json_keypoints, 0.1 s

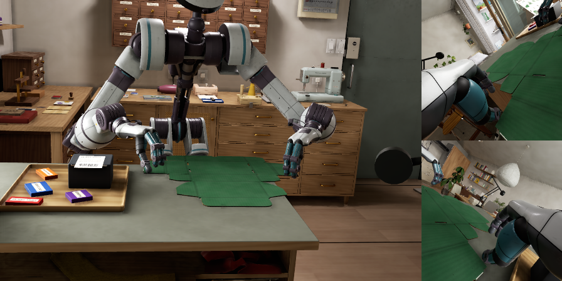R 701 -262 903, 51 26 -82, 73 37 57, 45, tips 22 23 153, 30 88 155, 6 88 154. L 774 192 884, 27 -25 -93, -68 64 -37, 40, tips 22 -28 153, 30 -88 154, 6 -88 154. Base. Camera 2173 -510 1361, -93 27 -24, 27 96 6
{"right": {"points": [639.6, -293.4, 1001.8, 676.8, -274.0, 884.8, 724.2, -249.9, 921.8], "thumb": [21.6, 23.0, 153.5], "index": [29.7, 88.1, 154.6], "middle": [6.0, 88.3, 154.4]}, "left": {"points": [741.5, 222.6, 996.0, 753.4, 211.5, 873.3, 794.1, 173.1, 895.6], "thumb": [21.6, -27.7, 152.9], "index": [29.6, -88.5, 154.3], "middle": [6.0, -88.2, 154.4]}, "base": [0.0, 0.0, 0.000]}

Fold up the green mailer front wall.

{"right": {"points": [625.3, -297.3, 1021.8, 665.4, -277.3, 906.0, 709.3, -249.8, 943.6], "thumb": [21.6, 25.0, 153.4], "index": [29.7, 88.5, 154.3], "middle": [5.9, 88.3, 154.5]}, "left": {"points": [729.0, 233.8, 1010.9, 751.8, 212.5, 891.2, 790.2, 175.9, 920.2], "thumb": [21.7, -27.4, 153.0], "middle": [6.0, -88.2, 154.5]}, "base": [0.1, -0.2, 0.000]}
